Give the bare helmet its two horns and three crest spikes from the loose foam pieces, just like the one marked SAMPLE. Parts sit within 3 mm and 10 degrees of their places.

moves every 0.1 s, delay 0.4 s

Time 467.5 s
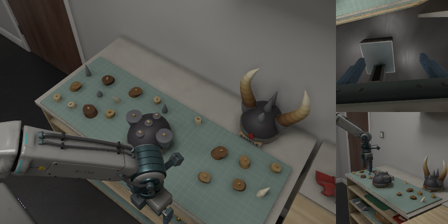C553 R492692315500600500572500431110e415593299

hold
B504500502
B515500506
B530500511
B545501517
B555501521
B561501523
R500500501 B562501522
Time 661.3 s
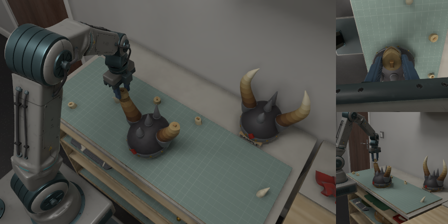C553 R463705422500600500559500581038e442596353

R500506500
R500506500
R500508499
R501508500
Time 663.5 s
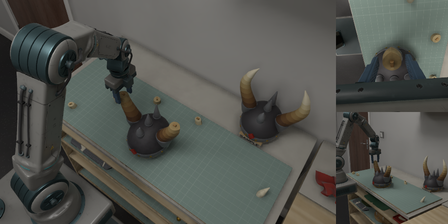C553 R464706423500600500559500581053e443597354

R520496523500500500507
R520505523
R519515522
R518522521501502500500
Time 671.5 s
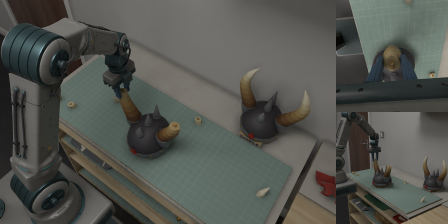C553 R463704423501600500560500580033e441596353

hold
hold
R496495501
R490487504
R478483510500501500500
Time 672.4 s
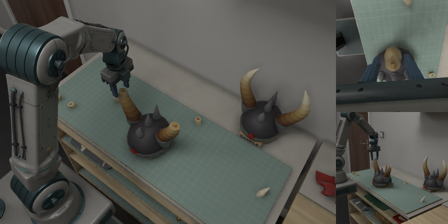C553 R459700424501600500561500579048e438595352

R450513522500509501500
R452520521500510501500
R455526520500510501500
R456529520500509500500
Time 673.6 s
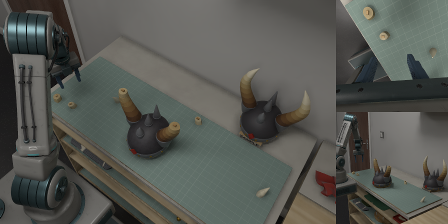C553 R402723449500600500586500551060e424609384

R470534513500509501500
R479529509501508500500
R488522505501507500500
R494513502
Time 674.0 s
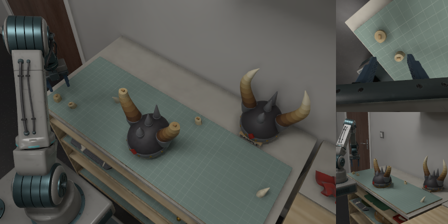C553 R386738456500600499592500538060e414621396

R499506501
hold
hold
hold
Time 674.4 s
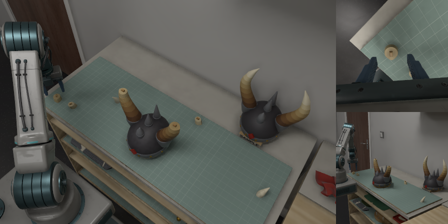C553 R379748459500600500596500529060e408628402

hold
R499511500
R499522499500501500488
R499523499
R500515500500500500494
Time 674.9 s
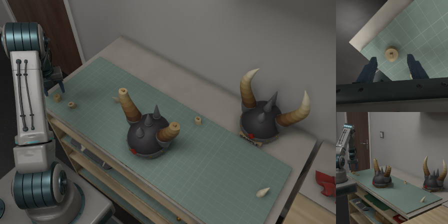C553 R379748459500600500596500529060e408628402

R500508500
R500505500
R500502500
hold
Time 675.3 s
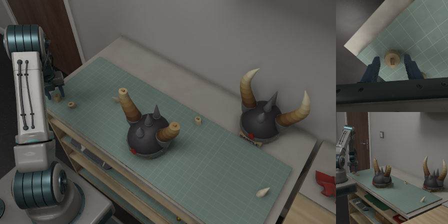C553 R379756459500600500596500529042e407633405

R500500500500500500481
R500500500
hold
hold
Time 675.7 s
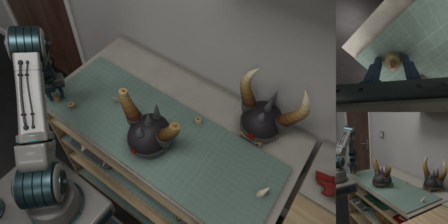C553 R379757459500600500596500529042e407634405

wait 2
R503489498
R508477495
R517466491500499500500
R525462486500497500500
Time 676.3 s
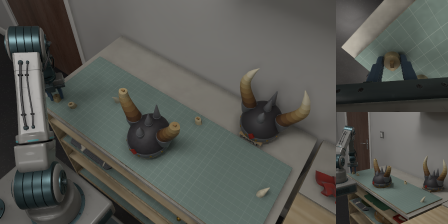C553 R379757459500600500596500529033e407634405

R531460483500495500500
R535460480500494500500
R537462479499494500500
R539464479499494500500
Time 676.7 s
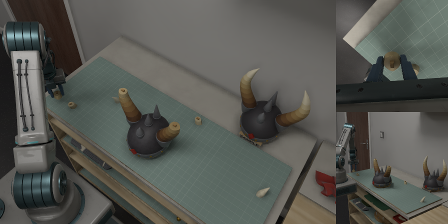C553 R385745456500600500595500531033e412624399

R540466478499494500500
R540467478500494500500
R540467477500494500500
R541468478499494499500
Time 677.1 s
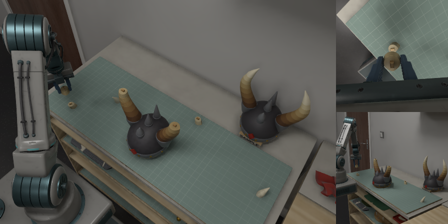C553 R400729447500600500592500539033e422611386

R542469477499494499500
R542470477499494500500
R542470477500493500500
R543472476500493500500
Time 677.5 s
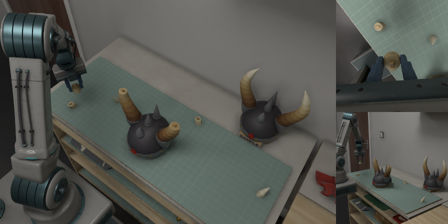C553 R417715438500600501588500547033e430601370

R544474476500494500500
R545476475499494500500
R546479475499494499500
R547482475500494499500
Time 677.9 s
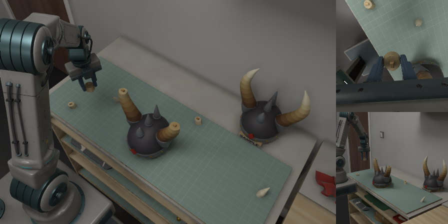C553 R435703429500600501583500555033e432595355

R548486474500494500500
R549490473500494500500
R550494473500494499500
R550497473500494499500
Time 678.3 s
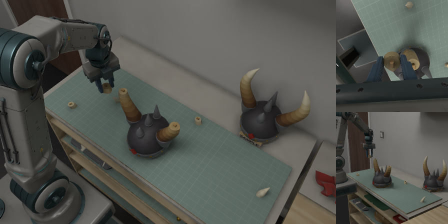C553 R454694418500600500578500562033e431592345

R549501473499494500500
R550504473499494500500
R550507473500494499500
R548509474500494499500
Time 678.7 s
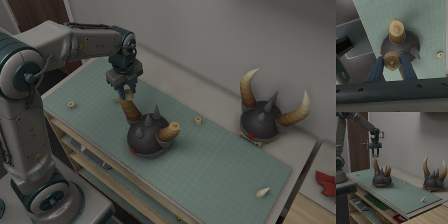C553 R475691407500600501572499569033e433591340

R543512476500494500500
R537513480500494500500
R527513486500495499500
R517511490500496499500
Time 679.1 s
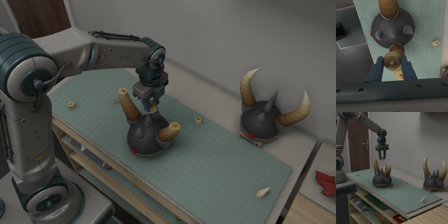C553 R495693396500600500566500575033e440593341

R507507496
hold
R500500500
hold
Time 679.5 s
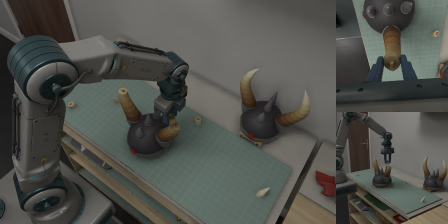C553 R507699389500600500560500580033e448595342

hold
R502501499
R503502498
R504503498
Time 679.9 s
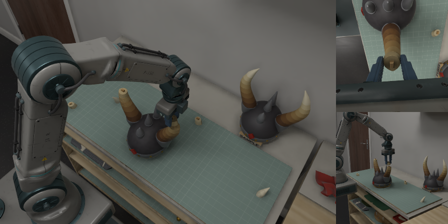C553 R508699389500600500560500580033e448595342

R504503498
R503504499
R501505500
R500506500
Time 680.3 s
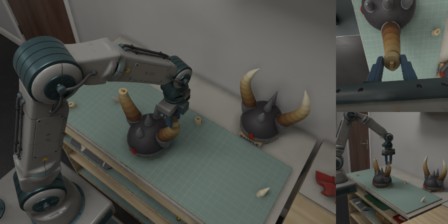C553 R509700388500600500560500580033e449595342

R499506500
R499505500
R499505500
R500506500
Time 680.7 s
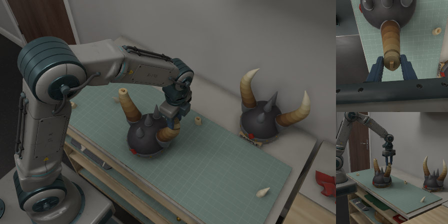C553 R510703388500600500560500580033e450596343

R500506500
R500506500
R500500500
hold
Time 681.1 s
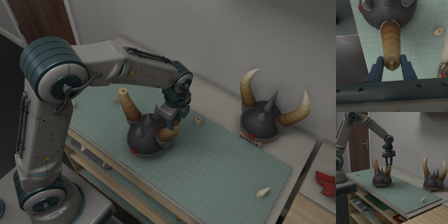C553 R509704388500600500560500580033e451596344

hold
hold
hold
hold
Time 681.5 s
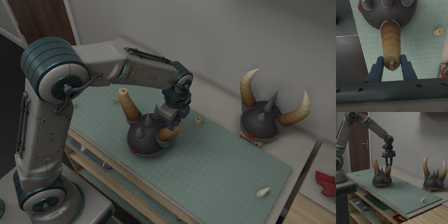C553 R510704388500600500560500580033e451596343

R499500500500500500515
hold
R500500500
hold
R501495501
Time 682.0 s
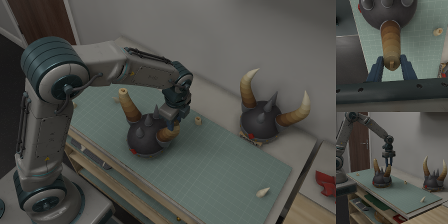C553 R509704388500600500560500580048e451596343

R503485504
R507477512
R515475522
R521484530
R525499535500501500500
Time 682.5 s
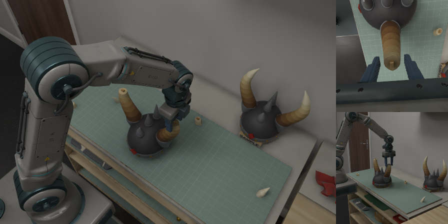C553 R510701389500600500560500580048e451596343

R525515537500502500507
R524530536
R522539532500502499500
R521544529
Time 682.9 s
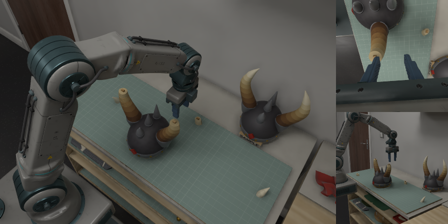C553 R517695400500600500560500580048e456599348

R519547526500502500500
R517549525
R516549523500502500500
R515549523
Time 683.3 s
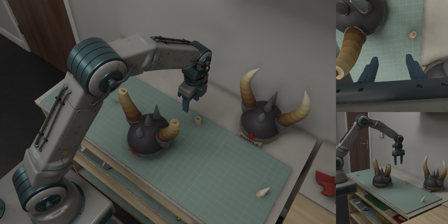C553 R527710414500600500562500578055e469611360

R514548520501502499500
R513545516
R509537512500501499500
R505528507500501499500
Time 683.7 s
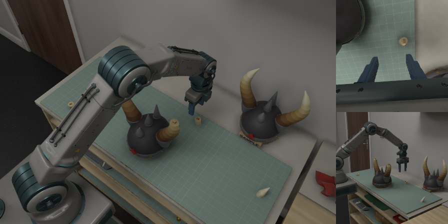C553 R533730424499600499564501577055e480626371

R502518503
hold
hold
R500500500
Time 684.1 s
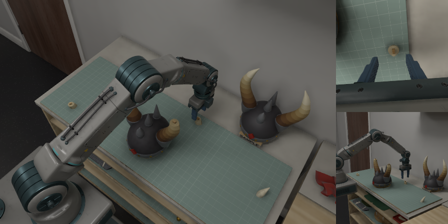C553 R537746429500600499565501576055e485639377

hold
R500506500
R500516500
R500522500500500500488
R500520500
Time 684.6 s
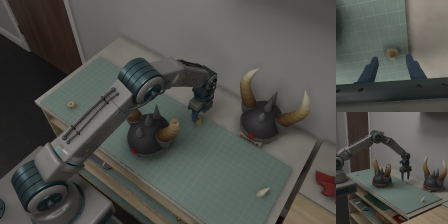C553 R537748429500600500566500575055e486640377

R500513500500500500493
R500507500
R500504500
hold
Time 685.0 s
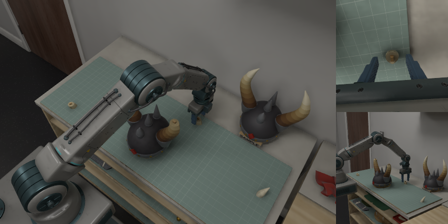C553 R538755429500600500566500575043e487644379

hold
R500499499500500500481
hold
R500500500
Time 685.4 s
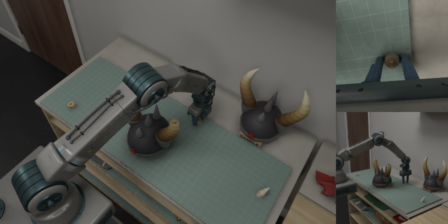C553 R537758429500600500566500575037e488645379

hold
hold
hold
R500489499
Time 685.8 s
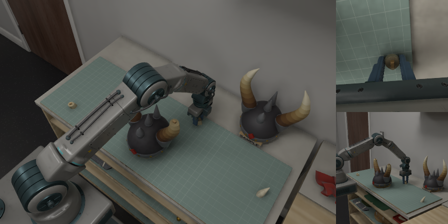C553 R537758429500600500566500575029e488645379

R499477498
R497463496
R494455492
R491450488500499501500
R488450485
R486450483500499500500
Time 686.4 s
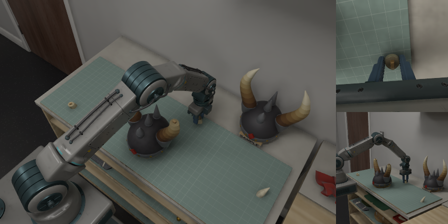C553 R537752429500600500566500575029e486640377

R486451481500499500500e476463480
R485451480500498501500
R484452480
R483453478499499501500
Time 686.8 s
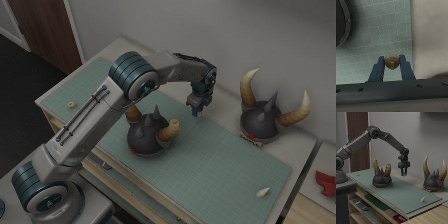C553 R533731424500600500565500576029e479624369

R482454477499498500500
R481456475
R479459473500499500500
R476467468500499501500
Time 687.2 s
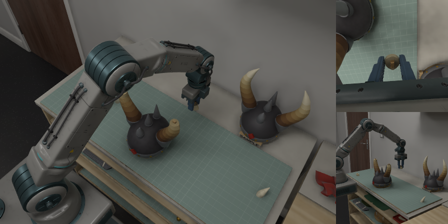C553 R527711415500600501563500577029e468610360

R474478466500498501500
R475494467
R478506471
R485514480499499500500
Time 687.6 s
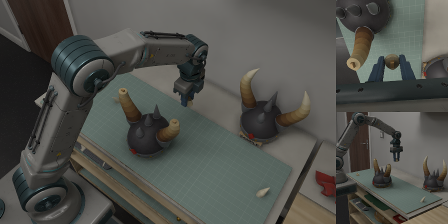C553 R519693405501600500562499579029e456599349

R492514488
R497510495
hold
hold
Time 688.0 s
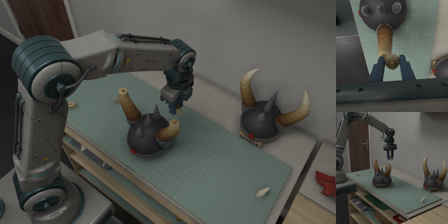C553 R508692391500600500560500580029e446594342

hold
R501500500501499499500
R503502499502499498500
R503503498502499497500
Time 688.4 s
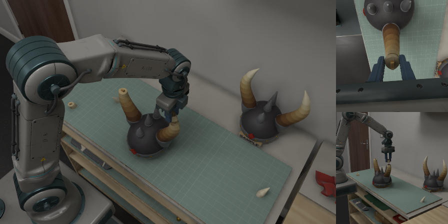C553 R507695390500600500560500580029e446594341

R503504498502499497500
R502504498
R501505499
R500506500
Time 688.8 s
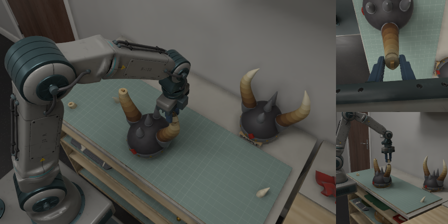C553 R508695389502600502559497581029e446594341

R499506500
R499506500
R499506500
R500506500
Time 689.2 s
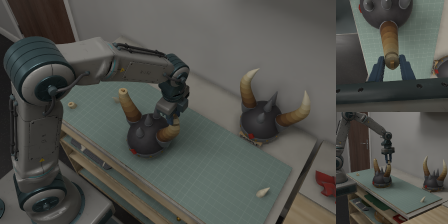C553 R509698389504600503558495581029e446594341

R500506500
R500506500
R500500500
hold
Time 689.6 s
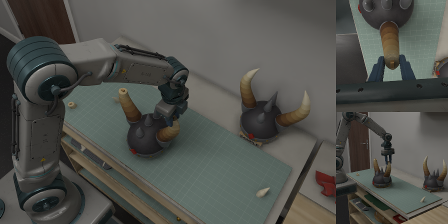C553 R508700389504600503558495581029e447594341

hold
hold
hold
hold
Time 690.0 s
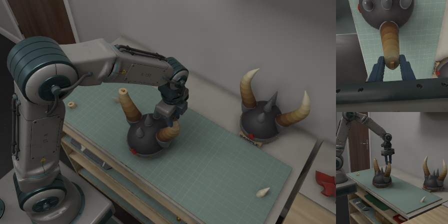C553 R509700389504600503558495581029e447594341

R500501500500500500515
hold
R500500501
hold
R499499500
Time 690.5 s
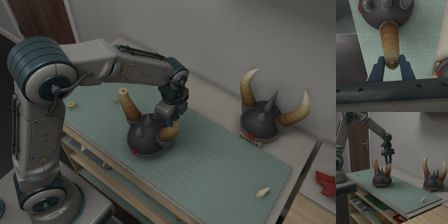C553 R508700389504600503558495581032e447594341

R496493502
R490486505500501500500
R480481511500503500500
R470481517500506500500
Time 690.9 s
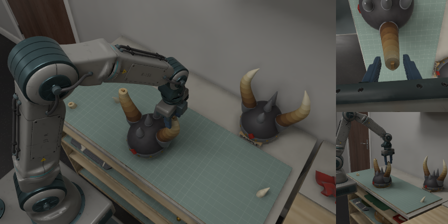C553 R508700389504600503558495581044e447594341

R462484521500512501500
R458487523500517501512
R457491523501520501500
R456494524501520501500
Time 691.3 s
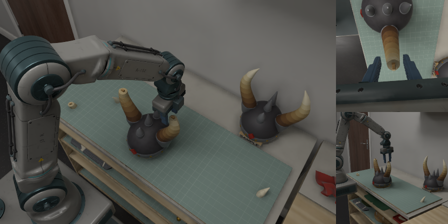C553 R503694392504600503561495579044e440592340

R456497524501520502500
R456500524500521502500
R456504524500521501500
R456508524501521501500
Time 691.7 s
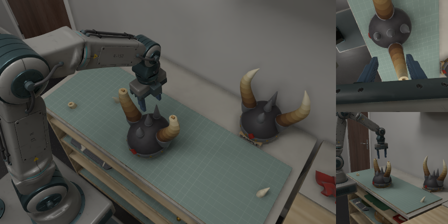C553 R485689401504600503578495562056e433591339

R457512524501520501500
R459515523501520502500
R459519522500521502500
R460522521500521501500
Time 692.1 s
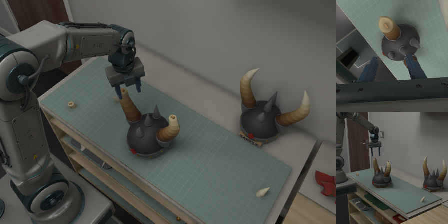C553 R467690411504600501593496537056e430591341

R461524521500520501500
R462526521501520501500
R463527521501521501500
R463528520501521501500
